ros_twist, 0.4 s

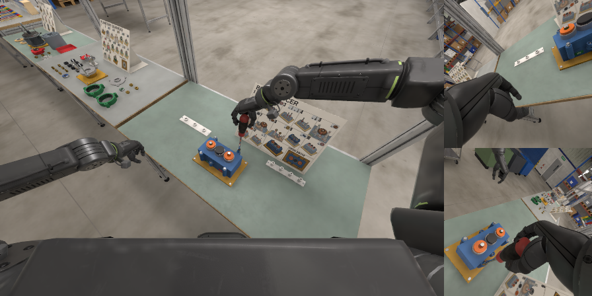R 505 -78 1147, 0 -3 -100, 39 92 -3, 37, tips 13 15 105, 20 64 105, 6 64 105, -9 34 55, -18 33 50. L 421 324 1042, 0 0 -100, -99 17 0, 10, tips 13 -24 105, 13 -56 106, 5 -37 62, -9 -34 55, -18 -33 50. Base. Head 0 56. Camera 124 2 1551, 56 0 -83, 0 -100 0

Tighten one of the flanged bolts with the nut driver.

right_twist: {linear: {x: 0.002, y: 0.000, z: 0.000}, angular: {x: 0.01, y: 0.00, z: 1.88}}
right_gripper: {position: 0.037}
right_thumb: {thumb_x: 0.000, thumb_y: 0.000, thumb_z: 0.000}
right_index: {index_x: 0.000, index_y: 0.000, index_z: 0.000}
right_middle: {middle_x: 0.000, middle_y: 0.000, middle_z: 0.000}
right_ring: {ring_x: 0.000, ring_y: 0.000, ring_z: 0.002}
right_little: {little_x: 0.000, little_y: 0.000, little_z: 0.000}
left_twist: {linear: {x: 0.001, y: -0.001, z: 0.000}, angular: {x: 0.00, y: 0.00, z: 0.00}}
left_gripper: {position: 0.010}
left_thumb: {thumb_x: 0.000, thumb_y: 0.000, thumb_z: 0.000}
left_index: {index_x: 0.000, index_y: 0.000, index_z: 0.000}
left_middle: {middle_x: 0.000, middle_y: 0.000, middle_z: 0.000}
left_ring: {ring_x: 0.000, ring_y: 0.000, ring_z: 0.000}
left_little: {little_x: 0.000, little_y: 0.000, little_z: 0.000}
cmd_vel: {linear: {x: 0.000, y: 0.000}, angular: {z: 0.000}}
head: {pan: 0.00, tilt: 0.00}
